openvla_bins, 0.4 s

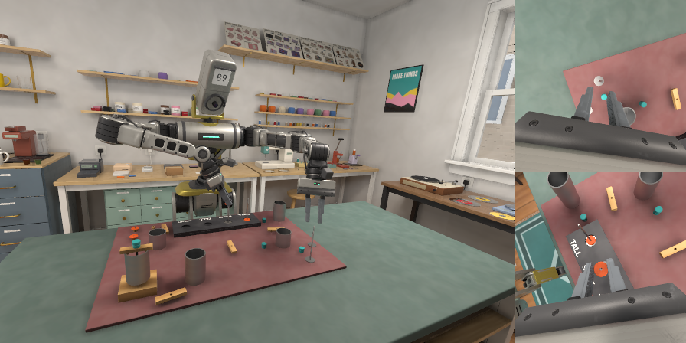R -111 115 912, 44 86 26, 13 23 -96, 24. L 175 146 730, -9 99 -13, -99 -8 11, 26. Base. Camera 1269, 6 -97 -22

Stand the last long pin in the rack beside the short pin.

129 140 131 128 128 128 47 127 137 125 128 128 128 59 128 128 128
